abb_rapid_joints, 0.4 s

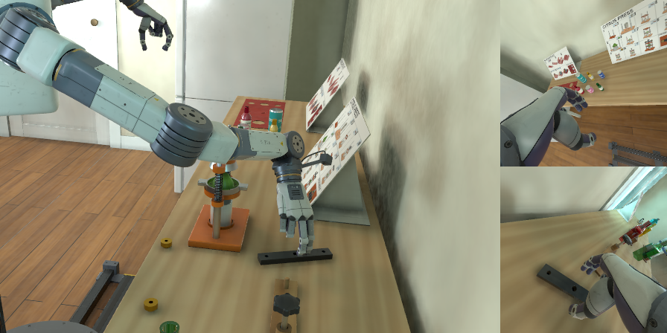R joints 58 36 -73 59 39 -96 126, 601 -420 51, 0 0 -100, -21 -98 0, 72, tips 15 3 124, 24 90 126, 6 90 126, -10 40 66, -22 39 60. L joints 102 81 -84 127 75 -78 47, 471 328 383, 0 0 -100, -100 0 0, 52, tips 15 -13 124, 24 -80 125, 7 -80 125, -10 -40 66, -21 -39 60. Torso joints 762. Base. Camera 34 -1243 636, 43 82 -38, 90 -44 7
T_ROB_R: MoveAbsJ [58.0,36.3,-72.5,59.0,38.9,-96.3,125.9], vmax, fine, tool0;
T_ROB_R: g_MoveTo 71.8;
T_ROB_R: Set_thumb [15.3,3.3,124.2];
T_ROB_R: Set_index [24.0,89.9,125.6];
T_ROB_R: Set_middle [5.8,90.2,125.5];
T_ROB_R: Set_ring [-9.7,40.0,65.9];
T_ROB_R: Set_little [-21.6,38.7,59.6];
T_ROB_L: MoveAbsJ [102.2,81.0,-84.0,126.8,75.3,-77.5,47.0], vmax, fine, tool0;
T_ROB_L: g_MoveTo 52.3;
T_ROB_L: Set_thumb [14.7,-12.8,124.4];
T_ROB_L: Set_index [23.8,-80.0,125.4];
T_ROB_L: Set_middle [6.6,-80.1,125.3];
T_ROB_L: Set_ring [-9.7,-40.2,65.7];
T_ROB_L: Set_little [-21.0,-38.7,59.9];
Set_torso [762.3];
Set_base [0.0,0.0,0.0];

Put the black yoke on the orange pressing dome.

T_ROB_R: MoveAbsJ [55.8,33.6,-72.8,53.9,37.7,-92.7,125.8], vmax, fine, tool0;
T_ROB_R: g_MoveTo 45.9;
T_ROB_R: Set_thumb [15.3,15.3,124.2];
T_ROB_R: Set_index [24.0,80.1,125.6];
T_ROB_R: Set_middle [5.8,79.7,124.5];
T_ROB_R: Set_ring [-10.6,40.0,65.9];
T_ROB_R: Set_little [-20.5,38.7,59.6];
T_ROB_L: g_MoveTo 52.5;
T_ROB_L: Set_thumb [14.7,-12.9,124.4];
T_ROB_L: Set_index [24.3,-79.9,125.4];
T_ROB_L: Set_middle [6.5,-80.2,125.2];
T_ROB_L: Set_ring [-9.8,-40.1,65.5];
T_ROB_L: Set_little [-20.7,-38.6,60.0];
Set_base [0.0,0.1,0.0];
